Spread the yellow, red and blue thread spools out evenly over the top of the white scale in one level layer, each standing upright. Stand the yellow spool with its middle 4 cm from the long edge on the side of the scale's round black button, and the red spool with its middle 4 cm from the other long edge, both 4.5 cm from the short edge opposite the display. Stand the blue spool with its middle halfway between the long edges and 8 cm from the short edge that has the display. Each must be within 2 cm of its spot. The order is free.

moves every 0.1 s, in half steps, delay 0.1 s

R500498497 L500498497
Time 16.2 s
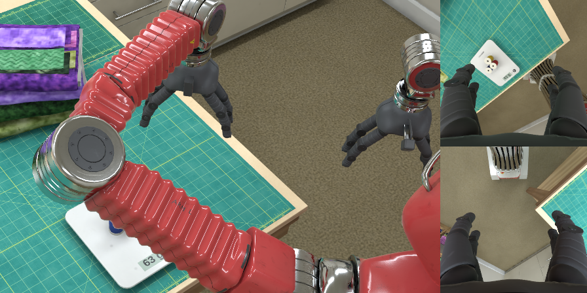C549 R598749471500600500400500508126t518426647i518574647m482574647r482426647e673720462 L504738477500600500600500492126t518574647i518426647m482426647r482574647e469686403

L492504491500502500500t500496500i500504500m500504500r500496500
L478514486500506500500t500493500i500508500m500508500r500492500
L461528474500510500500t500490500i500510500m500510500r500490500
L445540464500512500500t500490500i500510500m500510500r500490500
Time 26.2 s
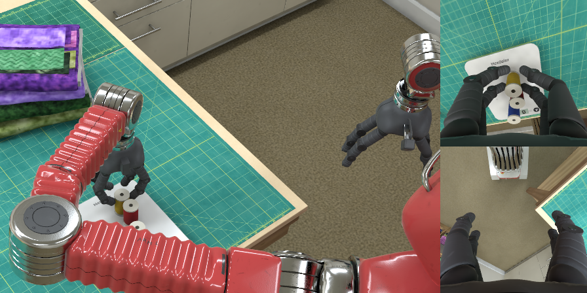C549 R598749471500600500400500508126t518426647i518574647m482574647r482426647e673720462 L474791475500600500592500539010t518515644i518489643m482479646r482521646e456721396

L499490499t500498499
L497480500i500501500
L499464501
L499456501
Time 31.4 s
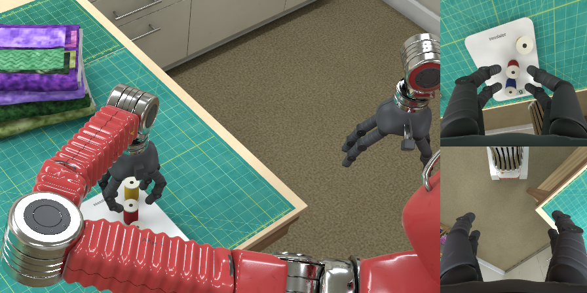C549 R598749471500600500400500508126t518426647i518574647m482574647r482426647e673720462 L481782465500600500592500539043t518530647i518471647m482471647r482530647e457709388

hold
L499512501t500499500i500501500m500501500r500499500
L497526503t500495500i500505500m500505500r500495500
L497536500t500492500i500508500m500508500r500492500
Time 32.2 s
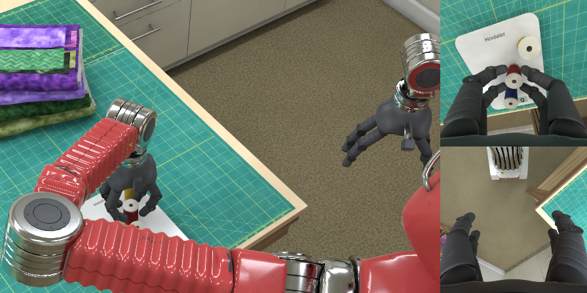C549 R598749471500600500400500508126t518426647i518574647m482574647r482426647e673720462 L480791465500600500592500539017t518517647i518483647m482483647r482518647e457711389

Lt500499500i500502500m500501500r500499500
Lt500498500i500503500m500502500r500498500
Lt500497499i500504499m500504499r500496499
Lt500492497i500510496m500511496r500489496
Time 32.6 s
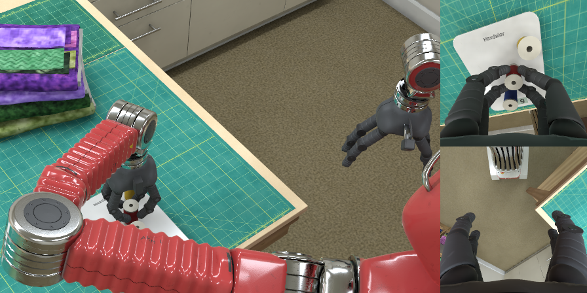C549 R598749471500600500400500508126t518426647i518574647m482574647r482426647e673720462 L480792465500600500592500539009t518513646i518488646m482487646r482513646e457711389

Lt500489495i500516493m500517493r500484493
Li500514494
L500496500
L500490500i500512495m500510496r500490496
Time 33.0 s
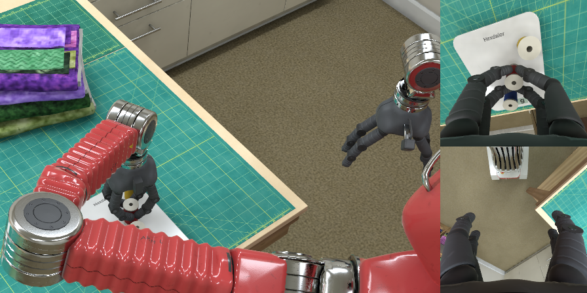C549 R598749471500600500400500508126t518426647i518574647m482574647r482426647e673720462 L480792465500600500592500539003t519510645i518490645m482494644r482508644e457711389

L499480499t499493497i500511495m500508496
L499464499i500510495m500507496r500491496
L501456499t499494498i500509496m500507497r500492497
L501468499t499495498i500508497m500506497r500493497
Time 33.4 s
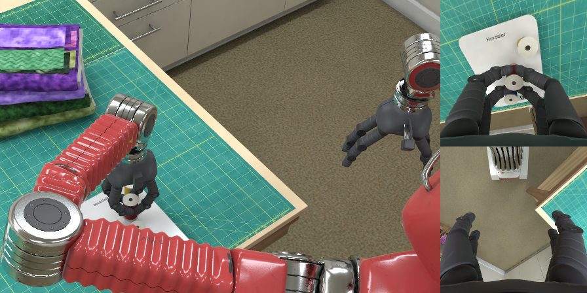C549 R598749471500600500400500508126t518426647i518574647m482574647r482426647e673720462 L480785465500600500592500539002t519509645i518491645m482493644r482508645e457710388

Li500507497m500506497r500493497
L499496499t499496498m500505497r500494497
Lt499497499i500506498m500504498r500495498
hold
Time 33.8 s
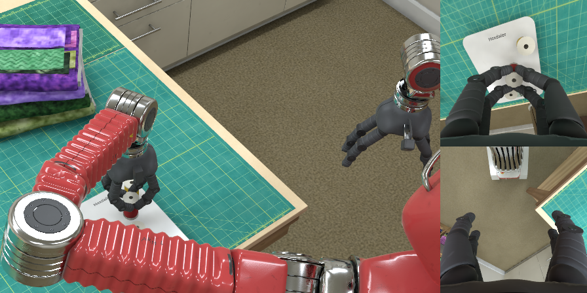C549 R598749471500600500400500508126t518426647i518574647m482574647r482426647e673720462 L480784465500600500592500539003t519509645i518491645m482493644r482509645e457709388

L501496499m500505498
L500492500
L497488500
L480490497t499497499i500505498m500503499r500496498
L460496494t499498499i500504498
